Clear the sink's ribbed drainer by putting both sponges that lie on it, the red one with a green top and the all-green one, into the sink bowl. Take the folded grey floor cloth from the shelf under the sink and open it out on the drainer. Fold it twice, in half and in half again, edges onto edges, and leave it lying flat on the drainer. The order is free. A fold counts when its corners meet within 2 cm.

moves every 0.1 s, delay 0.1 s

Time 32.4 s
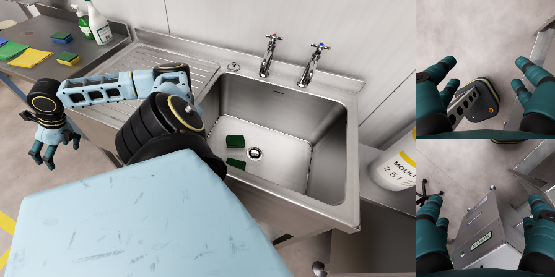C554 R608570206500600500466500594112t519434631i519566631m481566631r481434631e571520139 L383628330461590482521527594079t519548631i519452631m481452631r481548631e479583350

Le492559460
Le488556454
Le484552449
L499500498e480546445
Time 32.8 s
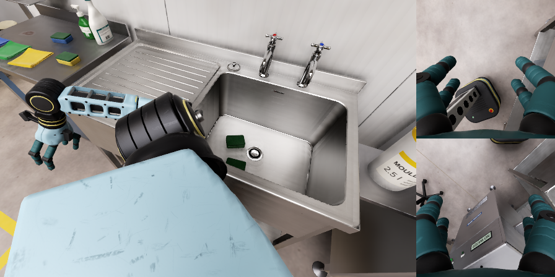C554 R608570206500600500466500594112t519434631i519566631m481566631r481434631e571520139 L383628330461590482521528594079t519548631i519452631m481452631r481548631e476601337

Le476539442
Le478528452
hold
hold
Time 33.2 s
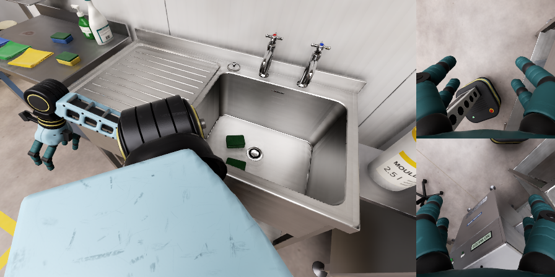C554 R608570205500600500466500594112t519434631i519566631m481566631r481434631e571520139 L382628329461590481520528594079t519548631i519452631m481452631r481548631e470612322

L500500500
hold
hold
hold
hold
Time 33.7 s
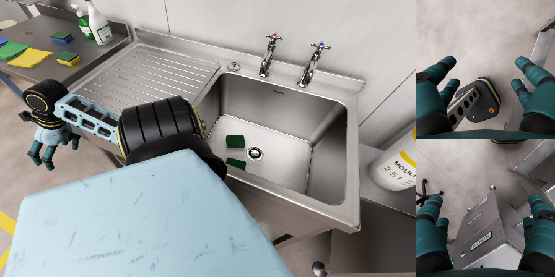C554 R608570205500600500466500594112t519434631i519566631m481566631r481434631e571520139 L382628329461590482521528594079t519548631i519452631m481452631r481548631e470612321

L499503499e497503491
L497509498500501501500e495509477
L496516494500502502500e492514462
L497518492e492514460
L498513493e495510470
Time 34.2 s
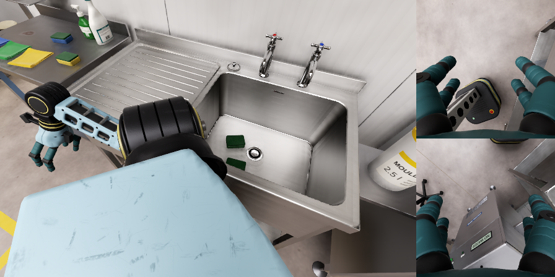C554 R608570206500600500466500594112t519434631i519566631m481566631r481434631e571520139 L382631329460590482521528593079t519548631i519452631m481452631r481548631e468616312

hold
hold
hold
hold
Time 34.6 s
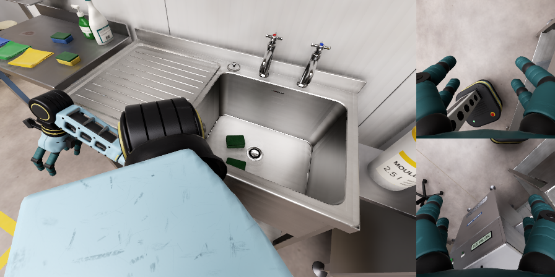C554 R608570206500600500466500594112t519434631i519566631m481566631r481434631e571520139 L382634328459590483522528593079t519548631i519452631m481452631r481548631e467617309

hold
hold
R500501500 L500502499
R500504500e500504500 L500505499e500505500
R500509500e500509500 L500509499e500510500
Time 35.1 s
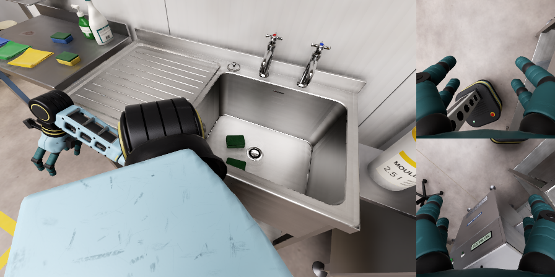C554 R608570206500600500466500594112t519434631i519566631m481566631r481434631e571520139 L382634327459590483522528593079t519548631i519452631m481452631r481548631e467617308

R499514499e499515500 L500514500e500515500
R499519499e499520500 L499519500e500520500
R499524499e500524500 L499524500e500524500
R500529500e500528500 L499529499e501527499
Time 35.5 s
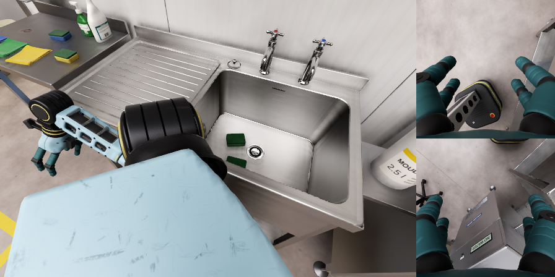C554 R606569204500600500466500594112t519434631i519566631m481566631r481434631e569518137 L380633326459590483522528593079t519548631i519452631m481452631r481548631e465616307

R500533500e501530499 L500533499e502529499
R500533500e501530499 L500533499e502530499
R499533499e500530499 L500533500e502530499
R499530499e500529499 L500530500e501529500
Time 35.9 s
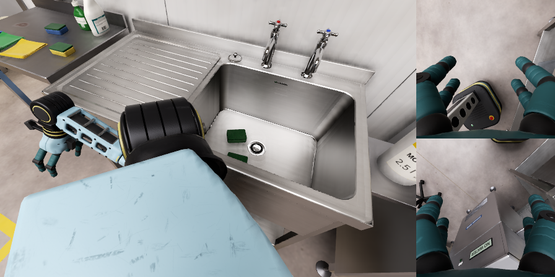C553 R606571206500600500466500594112t519434631i519566631m481566631r481434631e569519140 L380635328459590483522528593079t519548631i519452631m481452631r481548631e466616309

R499529499e500529499 L499529500e501529500
R500528499e500529500 L499529500e500529500
R500529500e500529500 L499529500e500529500
R500528500e500529500 L500528500e500529500
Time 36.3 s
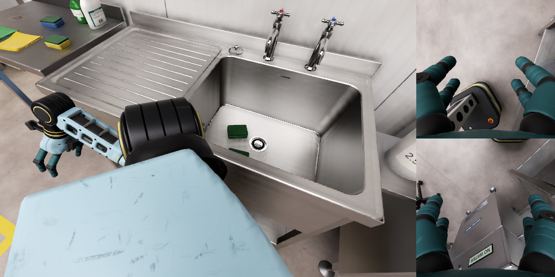C553 R603568209500600500466500594112t519434631i519566631m481566631r481434631e566516142 L376631330459590483522528594079t519548631i519452631m481452631r481548631e462613311

R499529500e500529500 L500529499e501529500
R499528499e500529500 L500528499e500529500
R499528499e499528500 L500528499e500529500
R500528499e500529500 L499529500e500529500
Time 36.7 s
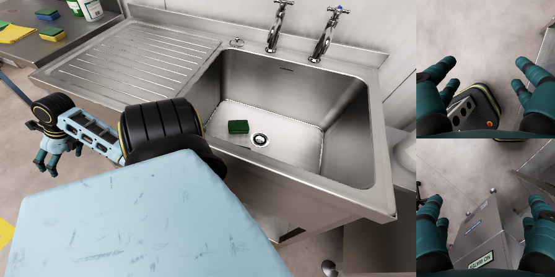C552 R608567208500600500466500594112t519434631i519566631m481566631r481434631e572515141 L381630328459590483521528594079t519548631i519452631m481452631r481548631e467612310

R500528500e500529500 L499528500e500529500
R500528500e500529500 L499528500e500529500
R500529500e500529500 L500529500e500529499
R500528499e500528500 L500529499e500529499
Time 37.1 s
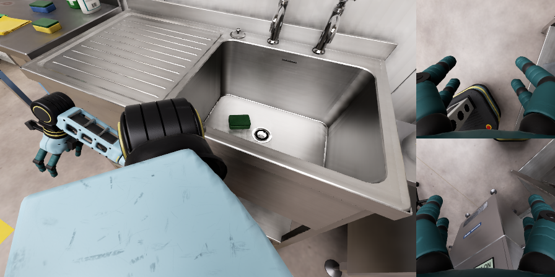C554 R611570205500600500465500594112t519434631i519566631m481566631r481434631e576518137 L383634322459590482520528594079t519548631i519452631m481452631r481548631e469615305

R499528499e500528500 L500528499e500529500
R499528499e500529500 L500528499e500529500
R499529500e500529500 L500529500e501529500
R500529500e500529500 L500529500e500529500
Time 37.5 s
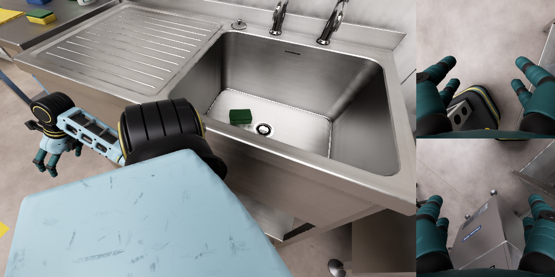C552 R606570203500600500466500594112t519434631i519566631m481566631r481434631e570519136 L379634324459590483522528594079t519548631i519452631m481452631r481548631e465616305

R500529500e500529500 L500529500e500529500
R500528499e500529500 L500528500e500529500
R499529499e500529499 L499529500e500529500
R499528499e500529500 L499528500e500529500
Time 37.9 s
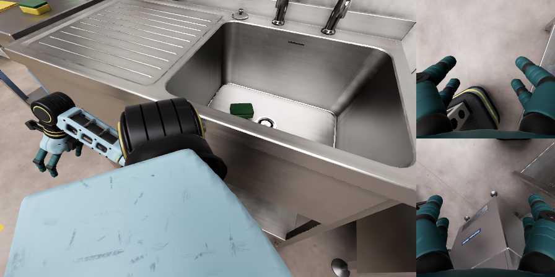C555 R604573206500600500467500594112t519434631i519566631m481566631r481434631e567522139 L378637329459590483522528593079t519548631i519452631m481452631r481548631e464619309

R500529500e500529500 L499529499e500529500
R500528500e500529500 L500528499e500529500
R500528500e500528500 L500528499e500529500
R500528499e500528500 L500528500e500529500
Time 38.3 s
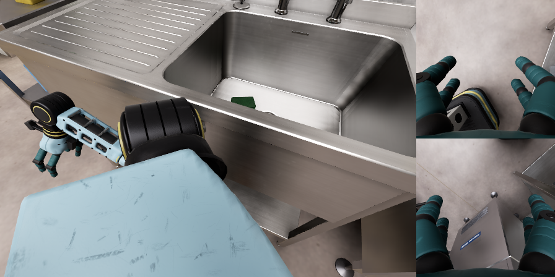C553 R609574206500600500466500594112t519434631i519566631m481566631r481434631e572522139 L381638326459590482521528594079t519548631i519452631m481452631r481548631e467619307

R499528499e499528500 L500528500e500529500
R499526500e499528500 L500527500e499529500
R499523500e499527500 L500523500e498528501
R500518500e499522501 L500518500e498523501
